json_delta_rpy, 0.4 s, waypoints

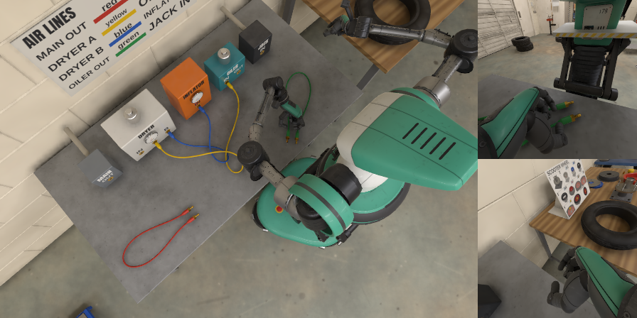R 486 -413 158, 50 39 -77, 26 -92 -30, 13, tips 18 27 106, 17 67 107, 7 44 74, -10 40 66, -22 39 59. L 303 -37 28, -32 42 -85, 79 61 1, 13, tips 17 -27 106, 17 -67 107, 7 -43 74, -10 -40 66, -21 -39 59. Base. Camera 124 448 1347, 17 -17 -97, -69 -72 1

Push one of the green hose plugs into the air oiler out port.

{"right": {"thumb": {"thumb_x": 0.2, "thumb_y": -0.4, "thumb_z": 0.1}, "index": {"index_x": -0.1, "index_y": -0.2, "index_z": 0.0}, "middle": {"middle_x": 0.0, "middle_y": 0.1, "middle_z": 0.1}, "ring": {"ring_x": 0.0, "ring_y": 0.1, "ring_z": 0.2}, "little": {"little_x": 0.6, "little_y": 0.2, "little_z": -0.8}}, "left": {"position": {"x": -5.2, "y": 21.2, "z": -25.4}, "thumb": {"thumb_x": -0.1, "thumb_y": 0.1, "thumb_z": 0.3}, "index": {"index_x": -0.3, "index_y": -0.1, "index_z": -0.1}, "middle": {"middle_x": 0.0, "middle_y": 0.0, "middle_z": 0.1}, "ring": {"ring_x": 0.4, "ring_y": 0.2, "ring_z": 0.2}, "little": {"little_x": 0.3, "little_y": -0.1, "little_z": 0.0}}, "base": {"forward": 0.1, "left": 0.0, "turn_left": 0.0}}
